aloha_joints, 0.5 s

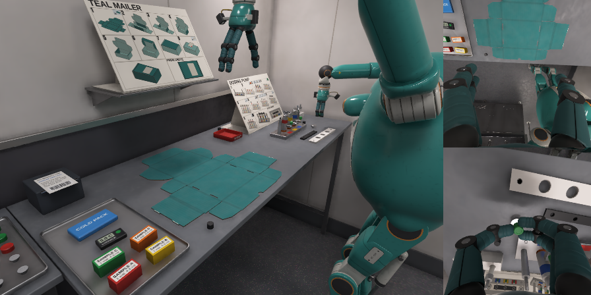R joints 47 84 -42 103 -93 87 109, 409 -424 73, -1 -2 -100, -18 98 -1, 4, tips 0 -12 129, 12 9 131, -12 9 130. L joints -13 145 28 79 -39 95 -78, 395 378 398, 1 1 -100, 0 -100 -1, 126, tips 0 75 145, 12 -74 147, -12 -74 147. Torso joints 487. Base. Camera -34 1007 461, 57 -72 -38, -78 -62 0
[-0.236, 2.534, 0.481, 1.385, -0.680, 1.655, -1.364, 1.00, 0.000, 0.075, 0.145, 0.012, -0.074, 0.147, -0.012, -0.074, 0.147, 0.825, 1.462, -0.732, 1.790, -1.616, 1.526, 1.907, 0.03, 0.000, -0.012, 0.129, 0.012, 0.009, 0.131, -0.012, 0.009, 0.130, 0.487, 0.000, 0.000, 0.000]

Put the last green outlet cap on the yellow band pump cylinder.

[-0.237, 2.534, 0.481, 1.385, -0.679, 1.654, -1.365, 1.00, 0.000, 0.075, 0.145, 0.012, -0.074, 0.147, -0.012, -0.074, 0.147, 1.083, 1.190, -0.822, 1.726, -1.691, 1.686, 2.114, 0.00, 0.000, -0.007, 0.126, 0.012, 0.003, 0.127, -0.012, 0.004, 0.128, 0.487, 0.000, 0.000, 0.000]
